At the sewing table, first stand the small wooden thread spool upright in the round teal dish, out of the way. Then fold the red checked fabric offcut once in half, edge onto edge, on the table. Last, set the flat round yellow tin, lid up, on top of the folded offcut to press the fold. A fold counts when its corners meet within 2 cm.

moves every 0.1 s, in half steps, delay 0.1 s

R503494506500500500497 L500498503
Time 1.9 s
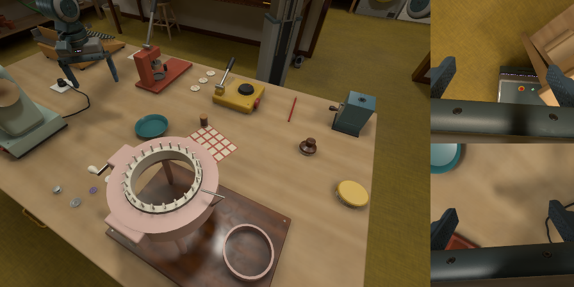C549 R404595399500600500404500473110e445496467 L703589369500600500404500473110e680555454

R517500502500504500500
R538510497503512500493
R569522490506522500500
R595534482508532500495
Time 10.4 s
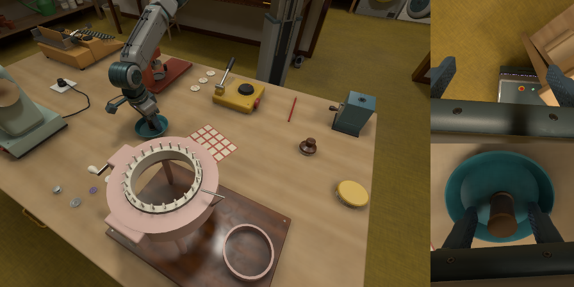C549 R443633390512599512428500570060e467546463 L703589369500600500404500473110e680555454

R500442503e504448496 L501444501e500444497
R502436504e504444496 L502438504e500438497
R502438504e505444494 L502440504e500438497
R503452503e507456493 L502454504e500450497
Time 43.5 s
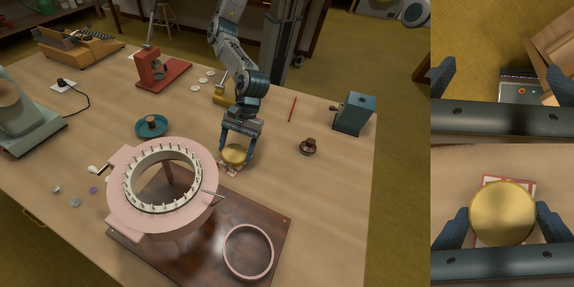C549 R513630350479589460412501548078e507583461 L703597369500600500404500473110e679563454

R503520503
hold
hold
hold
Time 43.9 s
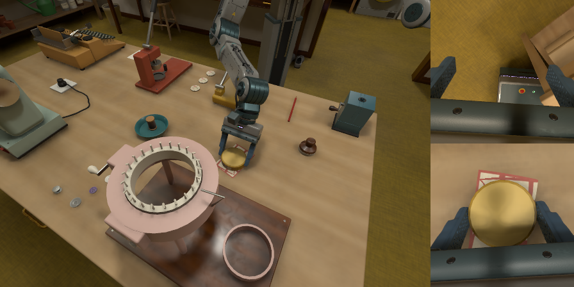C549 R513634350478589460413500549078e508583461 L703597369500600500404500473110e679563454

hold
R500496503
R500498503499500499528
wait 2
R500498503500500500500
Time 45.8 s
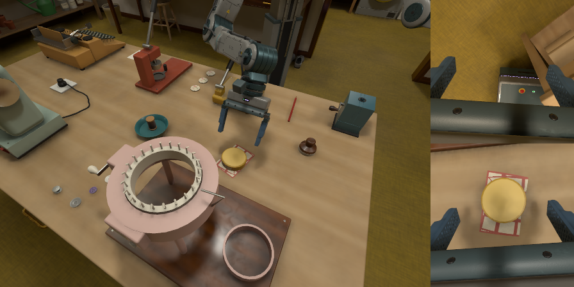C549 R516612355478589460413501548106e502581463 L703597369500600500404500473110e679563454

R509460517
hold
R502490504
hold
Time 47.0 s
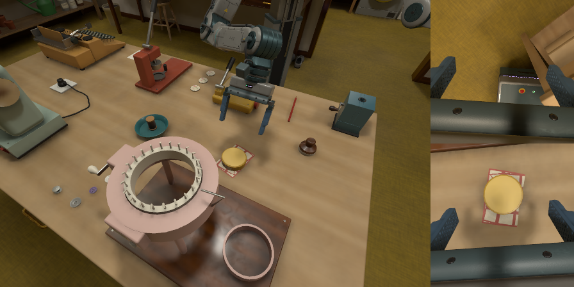C549 R517606358478589460413500549110e500580462 L703597369500600500404500473110e679563454

hold
hold
R503496503
done
